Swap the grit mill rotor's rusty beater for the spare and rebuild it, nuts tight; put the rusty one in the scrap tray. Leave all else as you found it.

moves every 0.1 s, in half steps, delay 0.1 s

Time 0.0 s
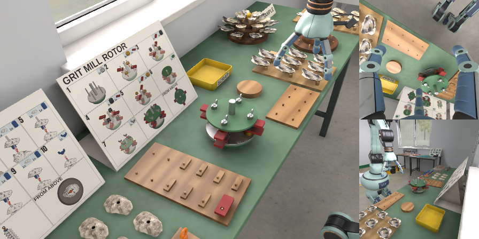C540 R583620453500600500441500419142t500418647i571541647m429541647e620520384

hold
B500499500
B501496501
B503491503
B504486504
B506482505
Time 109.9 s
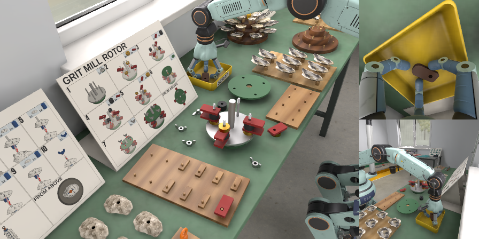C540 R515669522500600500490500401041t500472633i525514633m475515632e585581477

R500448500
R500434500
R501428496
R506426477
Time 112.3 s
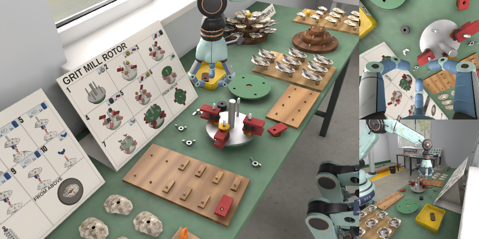C540 R516633452500600500490500401041t500472633i525514633m475515632e597541442

Rt500478509i519511510m481511511
Rt500448508i546527510m455526510
Rt500435498i562536497m439536497
Rt500443487i554531486m446531486
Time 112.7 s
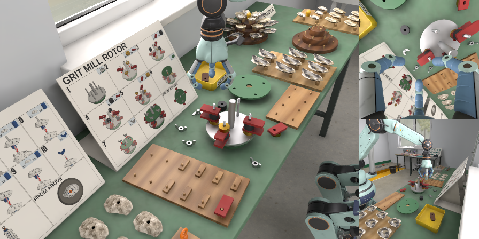C540 R516633452500600500490500401131t500426643i564537645m437537645e597541442

Rt500467486
Rt500484490m487507490
hold
hold
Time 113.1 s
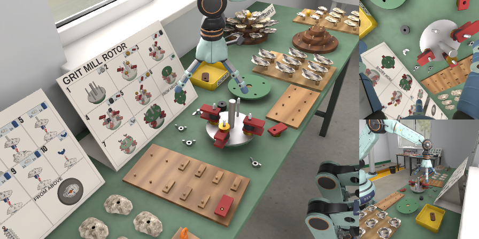C540 R516633452500600500490500401142t500392628i595555629m405555630e597541442

R500500478500492500500t500513511i489494508m511494508
R502500451500480500500t500513511m511494508
R503502420500468500500m510494507
R502502400500460500500t500512509i493496505m508495506
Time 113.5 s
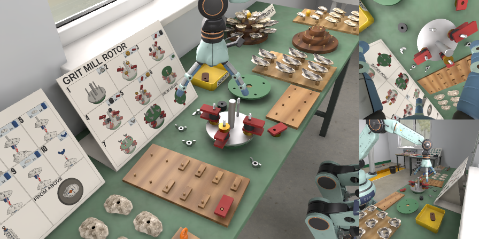C540 R516634445500600500500500400142t500402637i586550636m414550636e597540439

R504504388500456500500t500511507i490494507m511493508
R506504388500456500500t500512507i487493509m511494508
R506504388500456500500t500511504i488493507m511494507
R506506388498456498500i489494504m510494504
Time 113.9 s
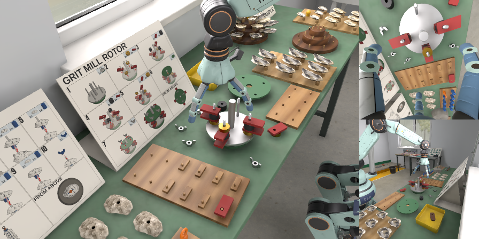C540 R517634418500600501536501407142t500417645i574543645m426543644e597540430

R504516390498458498500t500505501i490494502m510494502
R503526394498458500500i488493501m510494501
R503536398500458500500t500503500i489494500m511494500
R503542398500460500500t500505500i490494500m510494500
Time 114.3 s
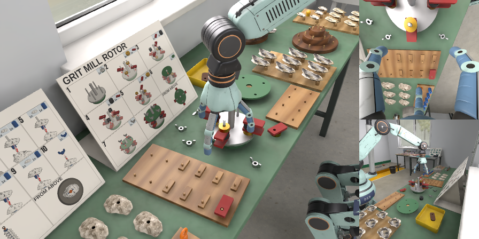C540 R518640395500600501564500423130t500422647i560535647m438535647e594544420

R504544400498462500500t500510500i490494500m510495500
R504546400498460500500t500510500i490494500m510494500
R503548408498464500500t500510500i490494500m510494500
R503550422498470500500t500509500i490494500m510494500
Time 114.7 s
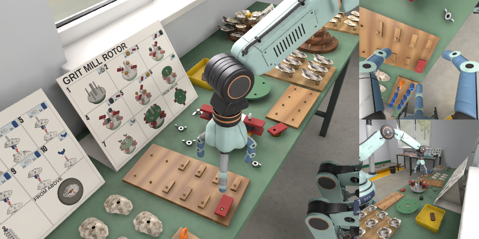C540 R518650374501600501583500444104t500434647i549528647m450529647e589551409

R502544453498482500500t500509500i490494500m510494500
R501536480498492502500t500509500i490494500m510494500
R501522496t500509500i490494500m510494500
R500506500500500500500t500510500i490494500m511494500
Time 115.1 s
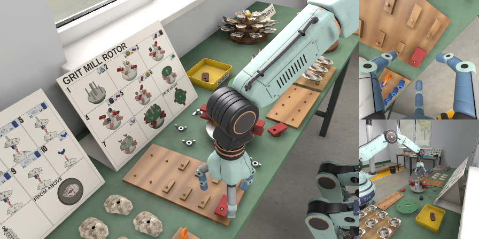C540 R519657367500600500588500452082t500443647i539522647m460523647e587556404

Rt500510500i496498500m509495500
Rt500511500i495497500m505498500
Rt500512500m503498500
Rt500512500
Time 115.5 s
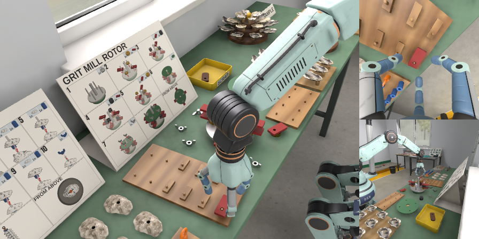C540 R519657367500600500588500452060t500458647i531518647m469518647e587556404

Rt500503499i494497498m506496498
Rt500504500i499500500m501500500
R500502500
R500512500
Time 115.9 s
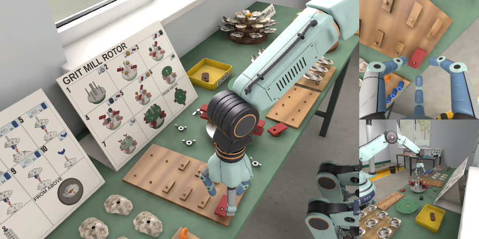C540 R519657367500600500587500452051t500464647i528516646m473516646e587556404

R500524502
R500530502m499500500
R500530500
R502528500
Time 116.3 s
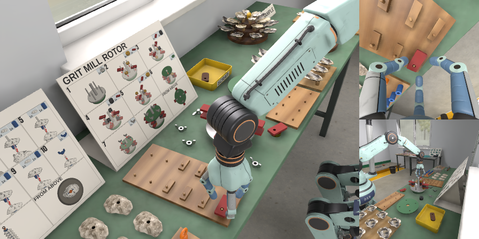C540 R519663368500600500587500452052t500466647i529517647m471517647e585559404

R500520500
R500510500
R500504500
hold
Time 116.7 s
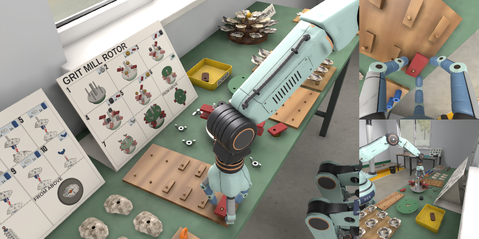C540 R519666368500600500587500452052t500466647i529517647m471517647e585560404

hold
Rt500513500i490494500m511494500
hold
Rt500513500i489494500m511494500
Rt500501498i498498498m501499498
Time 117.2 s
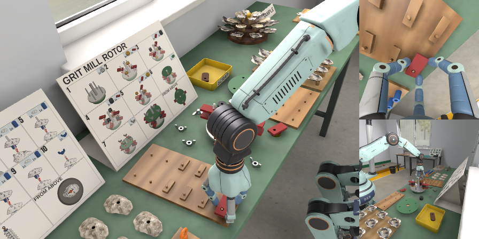C540 R519666368500600500587500452036t500474648i522514648m479514648e585560404

Rt500505496i495495496m504495496
Rt500510494i491492494m508492494
hold
R500500500t500513496i492492496m508493497
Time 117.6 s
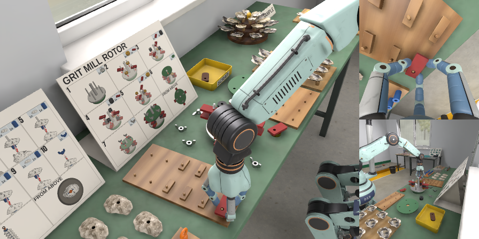C540 R519666368500600500587500452032t500474646i519513645m481512645e585560404

Rt500512496i492493496m508494496
hold
R500492500m507493496
R500478500i495493497m506492497
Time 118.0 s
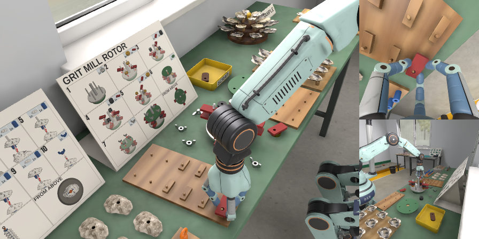C540 R519666368500600500587500452029t500474646i516513644m484513644e585560404

R501458504
R504440512500502500500
R509434531500504500500i496492497m505491496
R513436557500506500500
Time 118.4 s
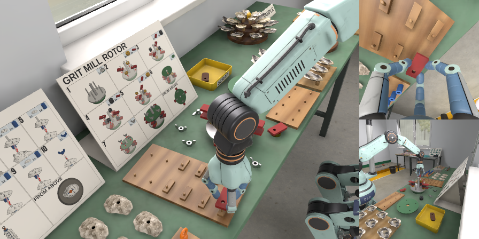C540 R520654371500600500587500450028t500474646i516513644m484512644e589553407

R518440574500508500500
R520444582500508500500
R522446584500508498500m504491497
R522446585502508498500
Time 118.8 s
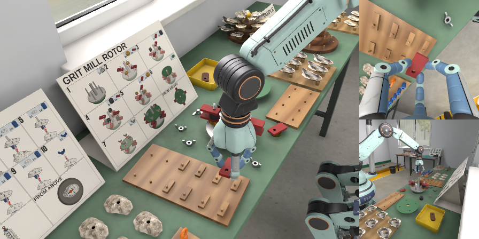C540 R524642388500600499584500445028t500474647i516512644m484512644e596541418

R523450587502508500500
R523458591500508500500
R524470595500508498500i497492498m504490497
R525484599502510498500
